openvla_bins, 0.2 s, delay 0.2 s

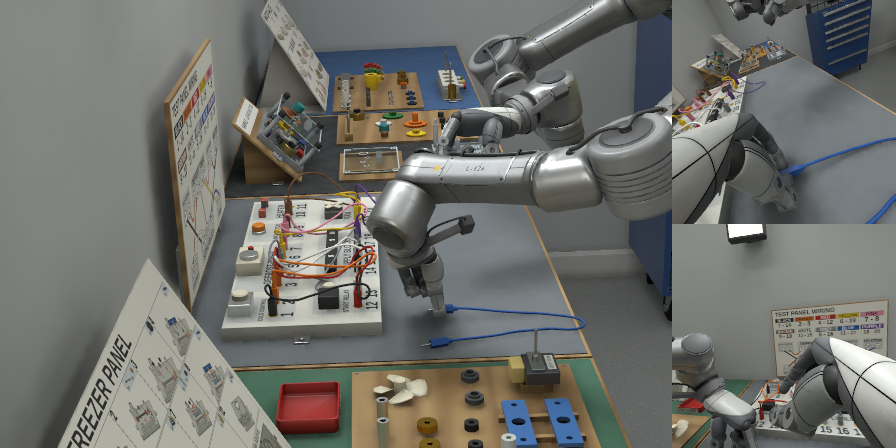R 190 -84 1760, -36 85 -39, -93 -38 5, 10, tips 15 32 135, 16 69 135, 7 47 80, -11 44 71. L 157 130 1707, 31 88 35, 8 34 -94, 0, tips 18 -40 122, 19 -62 123, 7 -47 75, -11 -45 66. Base. Camera 734, -5 -94 -34

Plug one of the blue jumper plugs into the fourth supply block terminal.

129 137 122 129 131 129 27 128 128 128 128 128 128 128 128 128 128 128 128 127 114 124 132 112 98 0 128 127 128 128 130 127 128 128 127 128 128 127 128 128 128
